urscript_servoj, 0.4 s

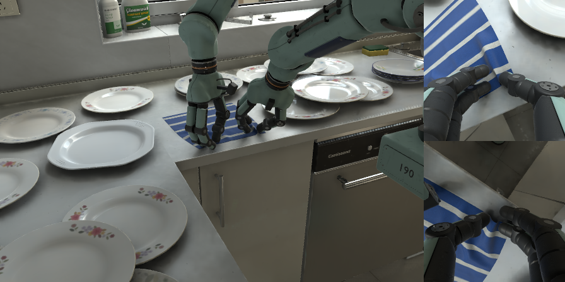R joints 31 28 -15 106 -22 43 -76, 420 -571 23, -3 6 -100, 86 50 0, 14, tips 0 -19 176, 15 17 178, -15 18 177. L joints -59 88 24 57 -51 35 56, 288 -586 27, 3 -53 -85, -88 39 -28, 13, tips 0 19 176, 15 -17 178, -15 -17 178. Torso joints 514. Camera 728 256 475, -31 -83 -46, -93 37 -4
servoj([0.5443, 0.4898, -0.2571, 1.8535, -0.3864, 0.7434, -1.3289]) # right
rq_move(232) # right
set_thumb([0.000, -0.019, 0.176]) # right
set_index([0.015, 0.017, 0.178]) # right
set_middle([-0.015, 0.018, 0.177]) # right
servoj([-1.0252, 1.5312, 0.4220, 1.0028, -0.8834, 0.6035, 0.9750]) # left
rq_move(233) # left
set_thumb([0.000, 0.019, 0.176]) # left
set_index([0.015, -0.017, 0.178]) # left
set_middle([-0.015, -0.017, 0.178]) # left
set_torso([0.514])

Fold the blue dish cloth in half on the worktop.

servoj([0.5543, 0.4896, -0.2579, 1.8557, -0.3890, 0.7457, -1.3412]) # right
rq_move(252) # right
set_thumb([0.000, -0.012, 0.176]) # right
set_index([0.015, 0.009, 0.178]) # right
set_middle([-0.015, 0.012, 0.178]) # right
servoj([-1.0076, 1.5448, 0.4467, 0.9898, -0.9213, 0.6167, 0.7995]) # left
rq_move(255) # left
set_thumb([0.000, 0.012, 0.177]) # left
set_index([0.015, -0.009, 0.178]) # left
set_middle([-0.015, -0.009, 0.178]) # left
